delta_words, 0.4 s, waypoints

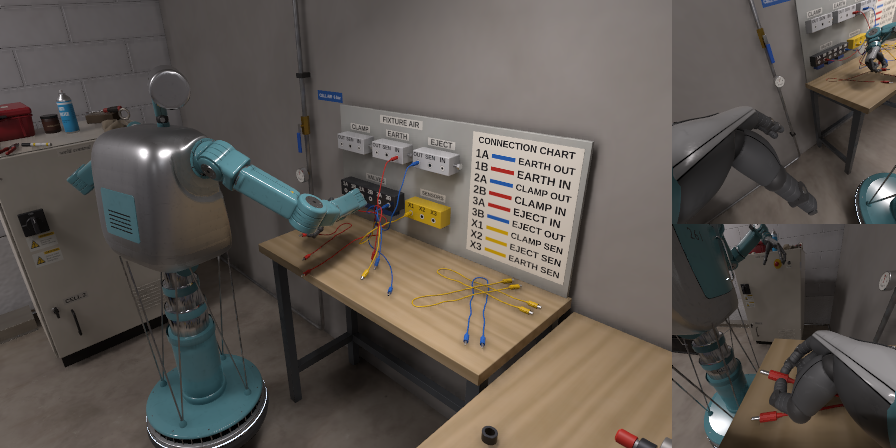R -152 719 1502, -58 71 -40, -55 1 83, 2, tips 18 34 106, 19 56 108, 6 45 63. L -707 559 1871, 21 91 -36, -87 0 -50, 96, tips 15 12 123, 21 -106 124, 4 -106 125. Base. Camera 790, -2 41 91, 100 6 0

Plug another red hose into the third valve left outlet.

R right 36 up 20 away 8 cw 26 tipright 1 close 1t500505498i501495497m500500500 L right 0 B500500500
